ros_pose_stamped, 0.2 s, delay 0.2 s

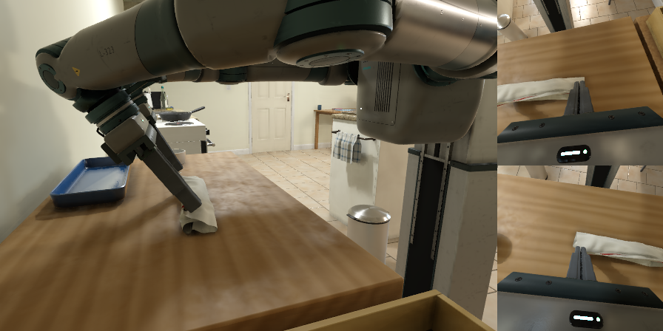R 644 23 60, -46 -9 -88, -17 99 -2, 2. L 588 268 57, -55 -11 -83, -17 99 -2, 2. Base. Camera 539 742 235, -10 -96 -24, -99 11 -2
right_pose: {position: {x: 0.6445, y: 0.0234, z: 0.0599}, orientation: {x: 0.082, y: -0.967, z: 0.028, w: 0.242}}
right_gripper: {position: 0.0016}
left_pose: {position: {x: 0.5879, y: 0.2679, z: 0.0566}, orientation: {x: 0.078, y: -0.953, z: 0.032, w: 0.290}}
left_gripper: {position: 0.0017}
base: {forward: 0.0000, left: 0.0000, turn_left: 0.000}

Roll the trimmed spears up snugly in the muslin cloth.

right_pose: {position: {x: 0.6345, y: 0.0198, z: 0.0793}, orientation: {x: 0.083, y: -0.973, z: 0.025, w: 0.213}}
right_gripper: {position: 0.0028}
left_pose: {position: {x: 0.5818, y: 0.2676, z: 0.0711}, orientation: {x: 0.078, y: -0.962, z: 0.030, w: 0.259}}
left_gripper: {position: 0.0028}
